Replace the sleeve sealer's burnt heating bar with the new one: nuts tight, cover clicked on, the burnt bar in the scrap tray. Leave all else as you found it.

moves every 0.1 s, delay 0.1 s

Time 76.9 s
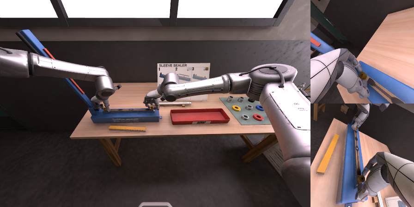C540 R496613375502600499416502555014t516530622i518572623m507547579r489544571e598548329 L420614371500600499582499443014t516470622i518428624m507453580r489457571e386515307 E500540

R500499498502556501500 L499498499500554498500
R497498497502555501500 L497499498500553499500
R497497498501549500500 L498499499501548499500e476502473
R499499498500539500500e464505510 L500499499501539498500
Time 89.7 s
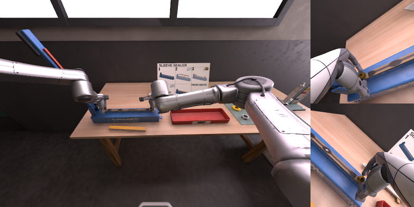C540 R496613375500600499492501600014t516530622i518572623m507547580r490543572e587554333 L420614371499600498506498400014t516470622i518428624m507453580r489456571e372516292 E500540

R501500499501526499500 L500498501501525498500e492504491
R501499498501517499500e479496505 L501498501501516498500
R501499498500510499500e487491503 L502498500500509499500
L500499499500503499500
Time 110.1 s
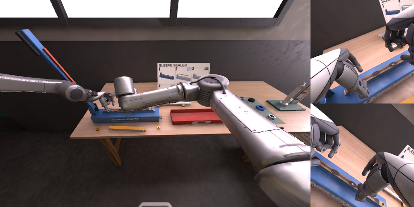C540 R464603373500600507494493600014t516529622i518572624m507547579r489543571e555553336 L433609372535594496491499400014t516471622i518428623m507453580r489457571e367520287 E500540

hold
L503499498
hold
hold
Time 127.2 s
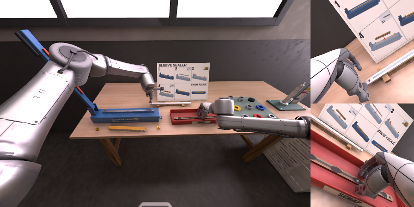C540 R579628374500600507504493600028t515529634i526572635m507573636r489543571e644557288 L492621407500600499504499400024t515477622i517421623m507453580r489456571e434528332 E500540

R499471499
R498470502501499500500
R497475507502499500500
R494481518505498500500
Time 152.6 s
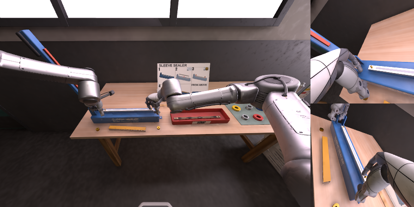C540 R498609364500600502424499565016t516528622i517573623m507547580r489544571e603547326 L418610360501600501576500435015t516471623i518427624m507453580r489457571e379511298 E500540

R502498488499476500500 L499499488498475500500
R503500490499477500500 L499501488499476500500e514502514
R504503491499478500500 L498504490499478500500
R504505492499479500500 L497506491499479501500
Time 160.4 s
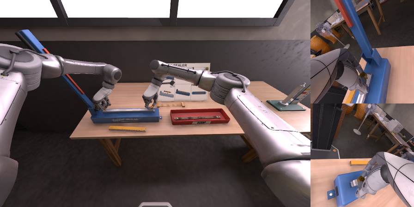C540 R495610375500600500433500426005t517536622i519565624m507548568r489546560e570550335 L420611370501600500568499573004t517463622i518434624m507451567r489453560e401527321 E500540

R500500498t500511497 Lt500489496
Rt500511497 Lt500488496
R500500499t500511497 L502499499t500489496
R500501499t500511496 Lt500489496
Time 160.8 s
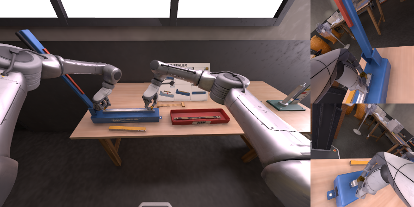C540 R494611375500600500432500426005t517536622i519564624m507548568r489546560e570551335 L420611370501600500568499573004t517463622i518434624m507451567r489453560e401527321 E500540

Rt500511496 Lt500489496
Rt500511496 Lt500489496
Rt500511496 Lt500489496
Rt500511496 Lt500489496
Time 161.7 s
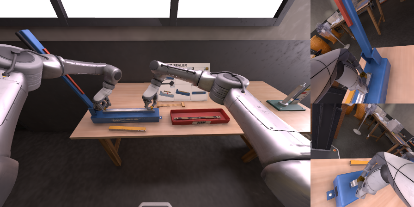C540 R494611375500600500433500426005t517536622i519564624m507548568r489546560e570551335 L420612371501600500568499573004t517463622i518434624m507451567r489453560e401527321 E500540

R501500498t500511496 L501500498t500489496
Rt500511496 L502500498t500489496
Rt500511496 L501500499t500489496
R501500499t500511496 Lt500489496
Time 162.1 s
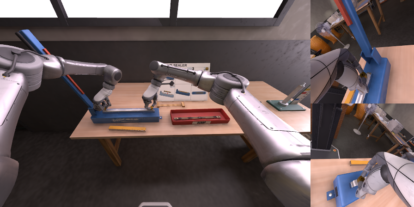C540 R494611375500600500433500426005t517536622i519565624m507548568r489546560e570551335 L420613371501600500568499573004t517463622i518434624m507451567r489453560e401528321 E500540

Rt500511497i502488494 Lt500489496i502512494
R500500499t500511497 Lt500489496
Rt500511497 L501500499t500489496
R501500498t500511496 L501501498t500489497i502512495
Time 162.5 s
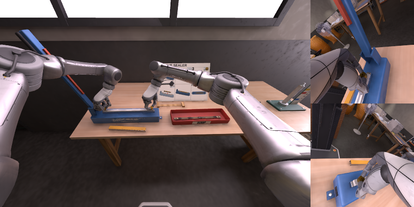C540 R494612375500600500432500426005t517536622i519564624m507548568r489546560e570551335 L420613371501600500568499573004t517463622i518434623m507451567r489453560e401528321 E500540

R502501498t500511496 Lt500489497
Rt500511496 L501500499t500489497
Rt500511497 Lt500488496
Rt500511497 Lt500488496
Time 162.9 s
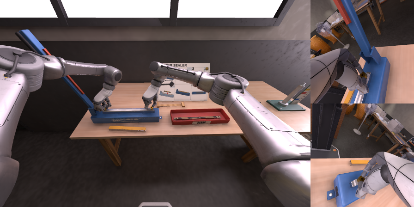C540 R494612375500600500433500426005t517536622i519564624m507548568r489546560e570552335 L420613371501600500568499573004t517463622i518434623m507451567r489453560e402528321 E500540

Rt500511497 Lt500488496
Rt500512496 Lt500488496
Rt500509497i502491496 Lt500491497i502509496
Rt500503499i501497499 Lt500497499i501503499
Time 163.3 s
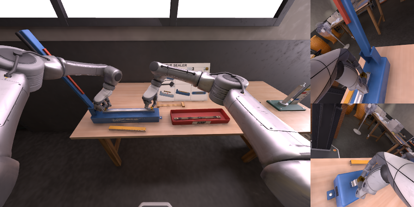C540 R494612375500600500432500426005t517535622i519564624m507548568r489546560e570552335 L420614371501600500568499573004t517463622i518434623m507451567r489453560e402528321 E500540

Rt500499500i500501500 Lt500501500i500499500
hold
Rt500499500 Lt500501500
Rt500499500i500501500 Li500499500
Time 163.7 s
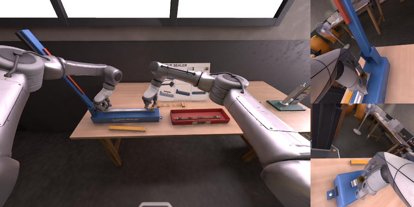C540 R494612375500600500433500426007t517534622i518566624m507548568r489546560e570552335 L420614371501600500568499573007t517465623i518432624m507451567r489453560e402528321 E500540

Rt500497500i500503500 Lt500503500i500497500
Rt499495500i499506500m500499503r500499503 Lt499506499i499494499m500501504r500502503
Rm500499507r500498506 Li499496499m500502507r500503507
Rt500498500m500498508r500497507 Lt499503500i499499500m500501509r500503507
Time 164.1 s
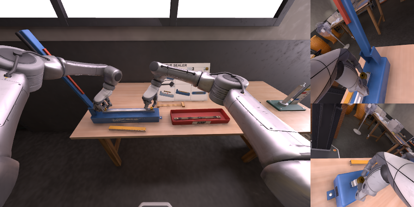C540 R494612375500600500433500426013t516530622i518570624m507548570r489546561e570552335 L420613371501600500568499573013t516469622i518428623m507452569r489454562e402528321 E500540

Rm500500507r500498507 L500499498m500501508r500502507
Rt500501500m500500505r500499505 Lr500501505
R502499499r500500504 Lm500500503
Rm499500502
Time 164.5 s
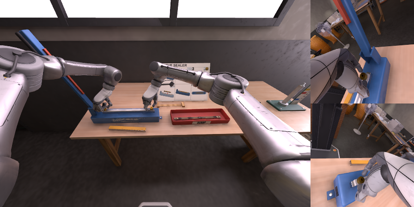C540 R494612375500600500433500426014t516529622i518572624m507547579r489543570e570552335 L420614371501600501568499573014t516471623i518428624m507453579r489457570e401528321 E500540

L501499499500499500500m500499501
R501499498500499500500 L501499499500498500500m500500501
R502499498500497500500m500500501 L500499498500498500500m500500501
R502500498500495500500 L500499498500496500500
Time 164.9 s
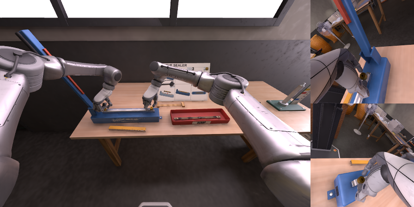C540 R495612375500600500434500425014t516529622i518572624m506547580r489543571e570552335 L420614371501600500567499575014t516471623i518428624m507453580r489457571e401528321 E500540

R501500498500494500500 L500499499500494500500
R501500499500492500500e485499501 L501499499500491501500
R502500499500490500500 L501500499500489501500
R501500498500489500500 L501500499500489500500
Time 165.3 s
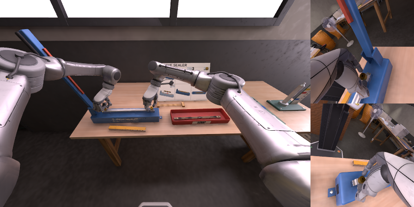C540 R495612375500600500443500418014t516529622i518573624m507547580r489543571e566551336 L420613371500600500557500582014t516471623i518428624m507453580r489457571e401530322 E500540

R500500498501489500500 L500499499500489500500
R501500498501490500500 L500499499500491500500e504505503
R501499498500492500500 L501499499500493500500
R502499499500495500500 L501499498501495500500
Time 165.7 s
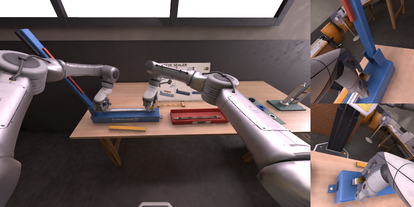C540 R495613375499600500456500410014t516529622i518573624m507547580r489543571e561552336 L420614371500600500545500589014t516471623i518428624m507453580r489457571e402532322 E500540

R501500499500497499500 L501499498500497500500
L501499499500498500500
L501499499
hold
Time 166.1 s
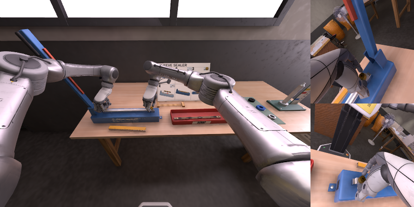C540 R495613375500600500459500409014t516529622i518573624m507547580r489543571e559552336 L420614371500600501542499591014t516471623i518428624m507453580r489457571e401532322 E500540

hold
hold
R501499498500501501500t500502500i500498500 L501498498500501500500t500497500i500502500
R501499498500502501500t501505500i501494500 L501498498500502500500t501494500i501505500
R501498498500502500500 L502499499500503500500
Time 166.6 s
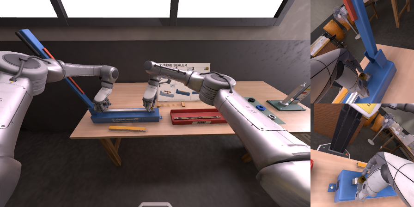C540 R495613375500600500458500409013t516530622i518572624m507547580r489543571e560552336 L420614370501600501543499590012t516470623i518429624m507453580r489457571e401532322 E500540

R501498498500502500500t501505500i501494500 L502499499500503500500t501494500i501505500
R501499498500503500500t501505500i501494500 L501499498500502500500t500500499i500505500
R501499499500503500500t500501500i500498499 L500498498500503500500i500505500
R501499499500504500500t500505498i500494497m500500499r500500499 L500498498500504500500t501494498i501504498m500500499
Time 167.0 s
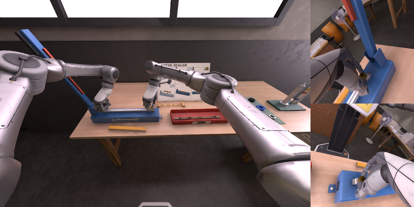C540 R494613375500600500454500411006t517535623i519567625m507547580r489543571e561552336 L420614371501600500547499588007t517467623i518434624m507453580r489457571e401531322 E500540

R501499498501507500500t501510496i502490494m500500496r500500497 L501499499501507500500t501487497i501507496m500500497r500499497
R501499499501512501500t501513495i502487493 L501499499500512501500t502483495i502511494m500500496r500500497
R502499499500517501500t501512496i502488495m500500496r500500497 L501498498500517501500t502485495r500500497
R502498499500523500500t501512496i502488495m500500497r500500497e523498498 L501498498500523500500t501486495m500500497r500500497
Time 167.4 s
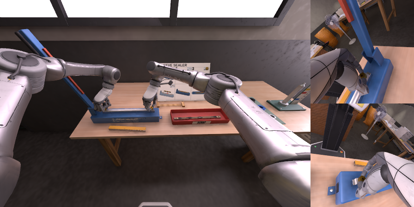C540 R494613375500600500439500420004t517536622i519565623m507547576r489543568e567552335 L420614371500600500561500579004t517464622i518435623m507453576r489457568e402529322 E500540

R502498499500528500500t501512496m500500497r500500497 L501498498500528500500t501487496m500500497r500500497
R502498499500534501500t501511497m500500497r500500497e536493495 L500498498501533500500t501487496m500500497r500500497
R502498499501538501500t501512496m500500497r500501497 L500498498501538500500t501487496m500500497r500499497e497484494
R502498499501541501500t501512496m500500497r500501497 L500498498500541500500t501487496m500500497r500499497
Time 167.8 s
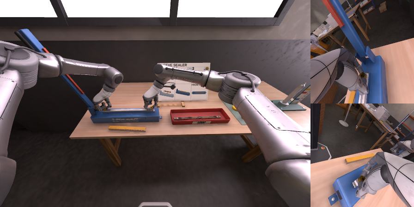C540 R495613375501600500409501458003t517536622i519565623m507547572r489544564e582547333 L420613371501600500591499541004t517464622i518435623m507453573r489456564e400522319 E500540

R502499499501543501500t501512496m500500497r500501497 L500499498500542501500t501487495i502512494m500500497r500499497
R502499499501541501500t501511496m500501497 L500498498500540500500t501487495m500500497r500499498
R502498499501538501500t501511496r500501498 L500498498500537500500t501487495m500499498r500499498
R502499499501536501500t501511496 L500498499501536500500t501487496m500499498r500499499
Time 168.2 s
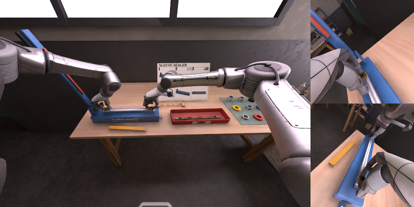C540 R495613375502600500401502510004t517537622i519565624m507547569r489545562e591539331 L420614371501600499599499489004t517464622i518435623m507453569r489455561e396518315 E500540

R502499498500534501500t501511496m500501499r500502499e509496496 L500498499501535500500t501487496m500499499r500499499
R501499497500534501500t501511496 L500498499500534500500t501487496m500499499e483492484
R501499498501538501500t501511496e506527501 L501498499500537500500t501487496
R502499498502542501500t501511496 L500498499501541499500t501487496
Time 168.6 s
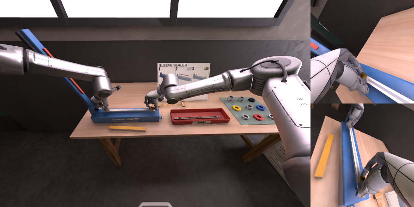C540 R496613375501600499423501564004t517537622i519565624m507548568r489547560e595538329 L419614371500600499575499434004t517464622i518435623m507452568r489454560e386513306 E500540

R501499498502543500500t501511496 L500498498501542499500t500487496
R501499498501541500500t501511496 L500499498501541499500t500487495
R501499498501538500500t501511496e476508509 L500499499500537499500t500488495e480502479
R501499498501535500500t501511496 L501498499500533499500t500488496
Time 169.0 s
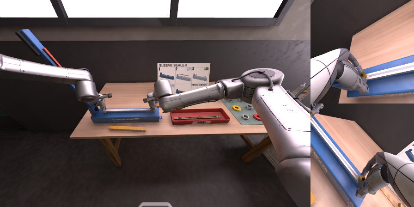C540 R496613374500600499467500594004t517537622i519566624m507549568r489547560e592545331 L420614371500600499531499405004t517463622i518434623m507451568r489454560e377513297 E500540

R501498499500530499500t501511496 L501498499500529499500t500488496
R501498499500525499500t501511496 L501498499500525499500t500488496
R501498498501519499500t501511496 L501499499501519499500t500488496
R501498498501514499500t501511496e484500504 L501499499501514499500t500488496e496505497
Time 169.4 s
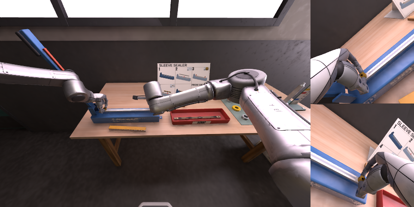C540 R496613374500600500511500599004t517537622i519565624m507549568r489547560e581547334 L420614371499600499488499401004t517463622i518434623m507451568r489454560e371514289 E500540

R501498499500510499500 L501498499500509499500t500488496
R501498499500507499500 L501498499500506499500t500488496
Lt500492497i502509496
Lt499495498i501506497
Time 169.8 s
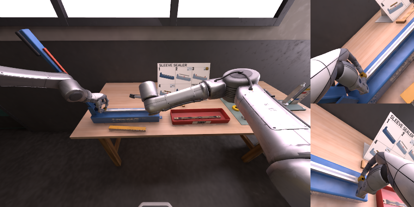C540 R496613374501600500522500598004t517537622i519565624m507549568r489547560e578547335 L420614372499600499477499403004t517463622i518434623m507451568r489454560e370515288 E500540

Lt499495498
Lt499495498
Lt499495499
Lt499495499
Lt499495499
R502498499 L501498497t499494498
Lt499494498
Lt499494498i501508497
L502499498t499493498i502509497
Lt499492497i502510496
R501498499500499501500t501507498i501493497 L501498498500499500500t500496499i501506498
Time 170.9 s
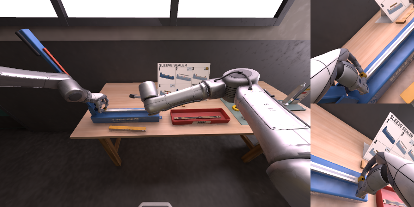C540 R496613374501600500522500598004t517536622i519565624m507549568r489547560e578547335 L420614371500600499478499403004t517463622i519434624m507451568r489454560e370515288 E500540

R501498499500497501500t500501500i500499500 L501498498500497500500t500499500i500501500
R501498498500493500500t500499500i500501500 L502499498500493500500t500501500i500499500
R502498498500486500500 L502499497500487500500t500501500
R502499499500477500500t500499499i500500499 L502499497500477501500t500501499i500499499
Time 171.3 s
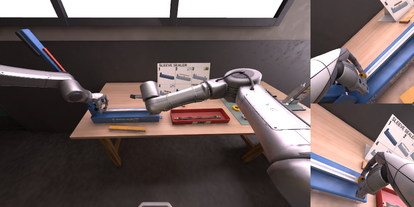C540 R496612374501600500514500599007t517535622i519567624m507549568r489547560e579547334 L420614371500600499485499401006t517464623i518432624m507451568r489454560e370514289 E500540

R501499499500467500500i500500499e527496494 L502499498500467501500t500502500
R501499499500458501500t500496499i500503499 L501499499500458501500t499504500i499497499
R501500499499450501500t499496500i500504499 L501499499500450501500
R502500499499449501500t500497500i500503500e524487490 L502500499500448501500t499504500m500500501r500500501e536503535
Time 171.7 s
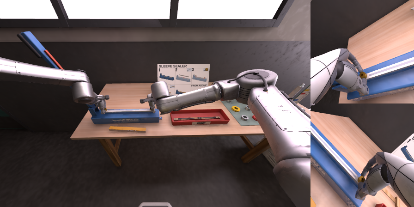C540 R496614374502600500452501588011t517531621i519570623m507549568r489547560e593546331 L419615371502600499547498412011t517467622i518428623m507451568r489454560e378514299 E500540

R501498500500454502500m500499502r500499502e510476494 L502499499500454502500i500500501m500501506r500502505
R501498500500458502500t500500501i499500501m500499506r500498505 L502498499499459502500i500501500r500503507
R501497499500462501500m500498508r500497507 L501498499499461501500i500501500m500500506r500503507
R500498500500465501500i499500500m500499508r500498507 L501500498499464501500m500500506r500501506
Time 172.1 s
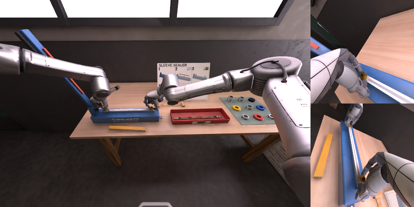C540 R496613375501600501409501542012t516530622i518571624m507547573r489544565e594533329 L419613371502600500590499457013t516470622i518428623m507452574r489457567e390514309 E500540

R499498500500466501500m500500506r500499506e491516506 L501500498499466501500m500500506
R499498498499466500500m500501504e496547507 L502499499500466501500m500501505
R501500497499458499500e485556510 L502499500500458500500m500500502r500500501
R501500498499449500500r500500501 L502500499499450500500
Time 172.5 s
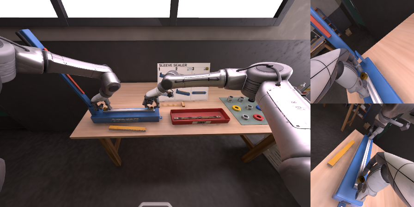C540 R496612376501600502401501489012t516531622i518571624m507547579r489543571e590545331 L419613371501600501599499512013t516470622i518428623m507453580r489457571e397519317 E500540

R498499498498446500500m500500501 L501500499499447500500r500500501
R497499497498448499500 L501500499499449500500
R498499496499455499500e443507508 L501499499500456499500m500500501
R499499496499464499500e448499505 L501499499500464499500
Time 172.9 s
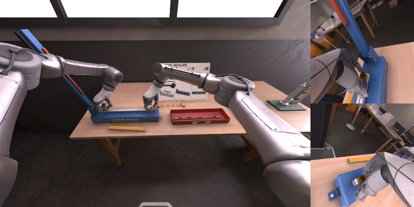C540 R495612375499600501435500424013t516531622i518572624m507547580r489543571e571553335 L420614370500600501566499576013t516470622i518428623m507453580r489457571e402528321 E500540

R501499497499474499500e459495502 L501499498500475500500
R501499497499483499500 L501499498500484500500
R502499498500491499500 L501499499500492500500
R501498498 L501498499500497500500
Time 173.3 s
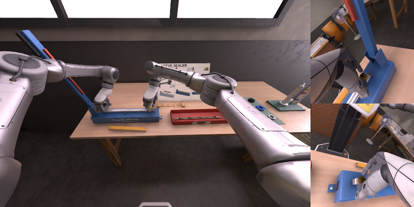C540 R495613375499600500457499410013t516531622i518572624m507547580r489543571e561553336 L420614370500600501543499590013t516470622i518428623m507453580r489457571e401532322 E500540

R501499498
hold
L501499499
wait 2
R501500498 L501499499
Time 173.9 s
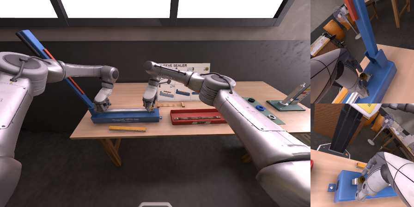C540 R494613375500600500458500409013t516531622i518572624m507547580r489543571e560553336 L420614370500600501542499591013t516470622i518428623m507453580r489457571e401532322 E500540

hold
L501499499
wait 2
Rt500503500i500497500 L501499499500501500500t500497500i500502500
R501499499500501500500t501505500i501495500 Lt501495500i501505500
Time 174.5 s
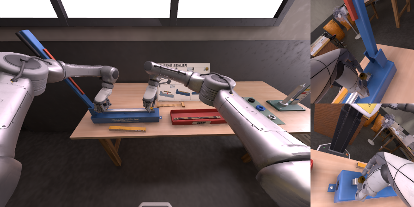C540 R494613375500600500458500409012t516531622i518571624m507547580r489543571e560553336 L420614371500600501542499591013t516470622i518428623m507453580r489457571e401532322 E500540

R502499499500502500500t501505500 L501499499500502500500t501495500
R502499498500502500500t501505500i501495500 L501499499500502500500t501495500i501505500
R501499498500502500500t500500499i500495500 L501498498500502500500t500499500i500505500
R501499498500503500500t500504499i500497499 L501498498500503500500t500497499i500502499
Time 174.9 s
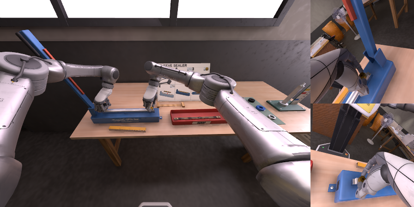C540 R495613375500600500457500410006t517535623i519567624m507547580r489543571e561553336 L420614371501600500544499590007t517466623i519433624m507453580r489457571e402532322 E500540

R501499498500504500500t501510497i501491496m500500497r500500497 L500499498500503500500t501491497i501507496m500500497r500499498
R501499498500505500500t501516495i502487493 L501499498501505500500t501485494i502512493r500500497
R501499498500511500500t501516494i502486492m500500496r500500497 L501499498501511500500t502483494i503514493m500500496r500500497
R501498498501519500500t502517494i503485493m500500497r500500497 L500498498500519500500t501484494m500500497r500500497
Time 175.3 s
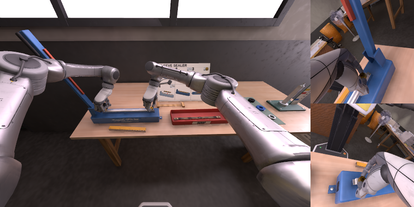C540 R495613375500600500451500413004t517536622i518565624m507547578r489543569e562553336 L420614371501600501549499587005t517465622i519435623m507453578r489456570e401532322 E500540

R501498499501528501500t502516494m500500497r500500497e532497497 L500497498500528501500t501485495m500500497r500500497
R502498499500536501500t502516494m500500497r500500497 L500498498500536501500t501485495m500500497r500500497e504483497
R502498499500545501500t501516494m500500497r500501497 L500498498500544500500t501485495m500500497r500500497
R502499499501550501500t501516495m500500497r500501497e546484490 L500498498500549500500t501485494m500500497r500499497
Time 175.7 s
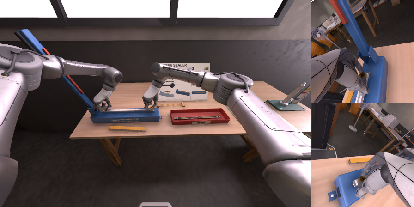C540 R495613375501600500417501445003t517537622i520565623m507547574r489543565e581549334 L420614371501600500584499554004t517464622i520435623m507453574r489456566e401523320 E500540

R502498499501547501500t501516495m500500497r500501497 L500498499501547500500t501485494i501513494m500500497r500499497
R502498500501542501500t501515495m500500497r500501497e523470491 L500498499501542500500t501485494m500500497r500499497
R501499501501540501500t501515494m500500497e509460493 L499498499500538500500t502485495m500500497
R502499500501537501500t502515494m500501498r500501499e504466494 L500498498500536500500t501485495m500499497r500499498
